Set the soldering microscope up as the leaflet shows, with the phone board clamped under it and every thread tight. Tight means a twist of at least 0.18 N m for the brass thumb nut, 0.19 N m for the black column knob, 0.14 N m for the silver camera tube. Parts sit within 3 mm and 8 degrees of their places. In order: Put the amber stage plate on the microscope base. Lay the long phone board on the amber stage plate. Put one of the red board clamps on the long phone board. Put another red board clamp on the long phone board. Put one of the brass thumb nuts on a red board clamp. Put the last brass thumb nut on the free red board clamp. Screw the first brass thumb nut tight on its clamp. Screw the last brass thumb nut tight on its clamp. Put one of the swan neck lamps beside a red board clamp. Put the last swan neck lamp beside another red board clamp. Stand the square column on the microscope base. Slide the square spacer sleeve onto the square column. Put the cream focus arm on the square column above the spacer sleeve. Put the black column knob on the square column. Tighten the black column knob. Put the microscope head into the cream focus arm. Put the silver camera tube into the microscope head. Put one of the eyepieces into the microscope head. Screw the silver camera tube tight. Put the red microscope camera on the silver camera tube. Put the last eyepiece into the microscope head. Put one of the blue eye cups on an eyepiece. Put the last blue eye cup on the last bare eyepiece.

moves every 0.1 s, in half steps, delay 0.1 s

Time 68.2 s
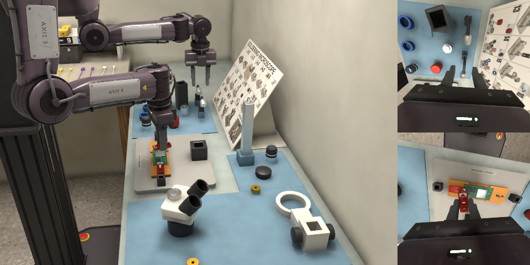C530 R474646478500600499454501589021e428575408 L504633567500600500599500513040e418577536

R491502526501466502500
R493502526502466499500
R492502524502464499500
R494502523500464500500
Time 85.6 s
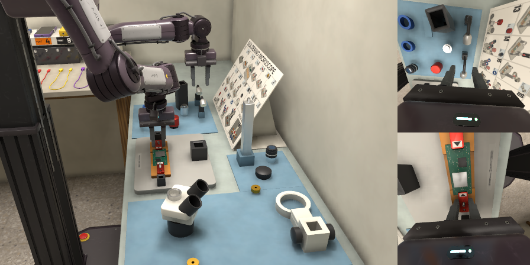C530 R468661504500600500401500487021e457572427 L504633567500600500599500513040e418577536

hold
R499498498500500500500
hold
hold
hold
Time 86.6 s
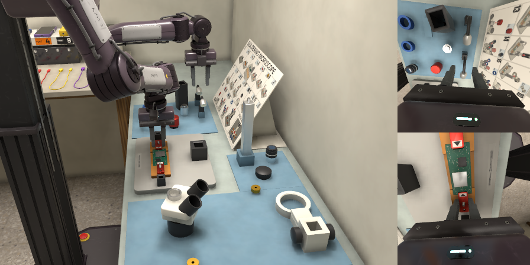C530 R468661504500600499401500487033e457572427 L504633567500600500599500513040e418577536

hold
hold
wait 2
R501484497
R501466497
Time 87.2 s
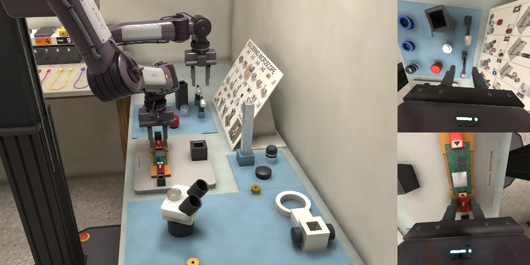C530 R468660504500600499401500487033e457572427 L504633567500600500599500513040e418577536

R499450498
R501442497
R501460497e463512498
Re453514495
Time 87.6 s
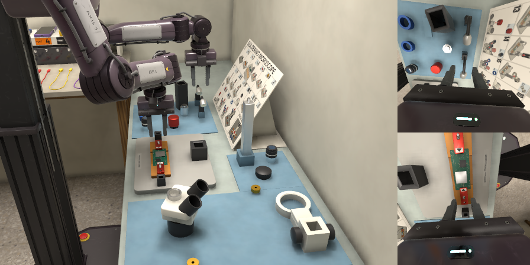C530 R469650504500600500401500487033e451574425 L504633567500600500599500513040e418577536

R497500499500500500500e452512493
Re458508492
Re464506493
R501498497e468506492
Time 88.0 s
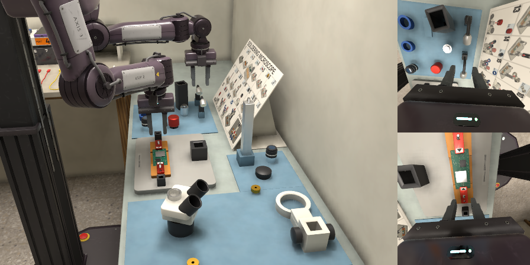C530 R469650504500600500401500487033e441576424 L504633567500600500599500513040e418577536

Re471504493
Re474502493
Re476502497
Re479502497
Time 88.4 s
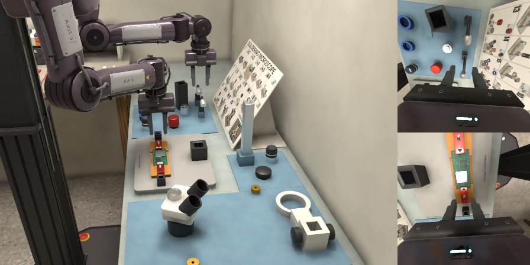C530 R469650504500600500401500487033e435577423 L504633567500600500599500513040e418577536

Re481500501
Re482500502
Re484500506
Re484500508
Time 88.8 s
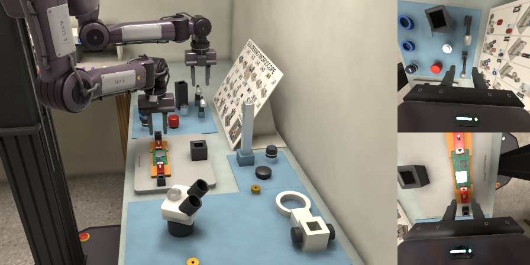C530 R469650504500600500401500487033e430577424 L504633567500600500599500513040e418577536

R498494494499500498512
R502472474
R510452450
R516456427
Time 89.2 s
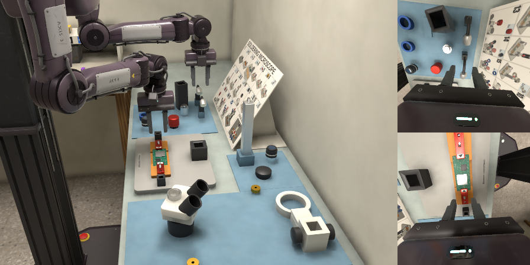C530 R470643497501600500401501487045e428577419 L504634567500600500599500513040e418577536

R519470410
R520476405
R520476405500500500500
R520476405
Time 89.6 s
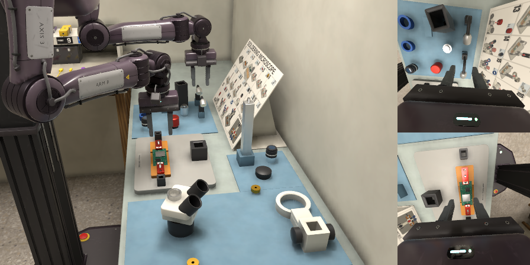C530 R475637475500600500401500487045e418574408 L504633567500600500599500513040e418577536

R518476404500500500500
R519476403
R519478403e444482506
R519478406
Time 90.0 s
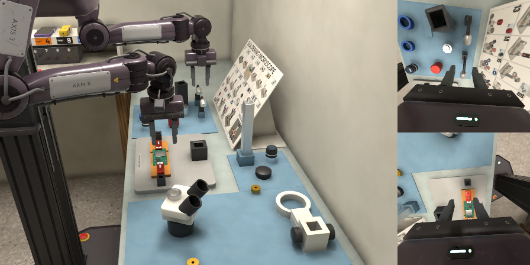C530 R480632454500600501401500487045e404570407 L504633567500600500599500513040e418577536

R520476407500500500500
R523478405
R523482405
R523486405
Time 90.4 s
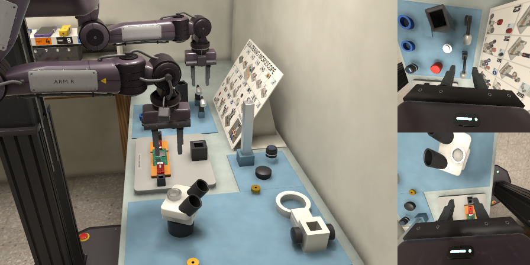C530 R484628435500600501401500487045e395568419 L504633567500600500599500513040e418577536

R523490405e513510552
R526494406
R529498406
R528498409e553520522
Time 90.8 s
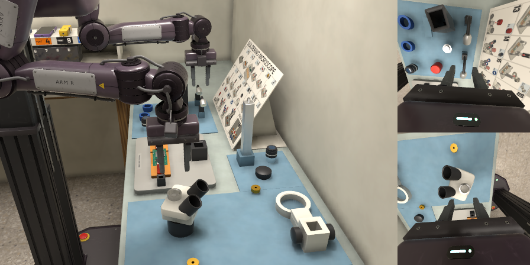C530 R490626411500600501401500487045e401570431 L504633567500600500599500513040e418577536

R527498407
R528500405
R526504410
R524512424
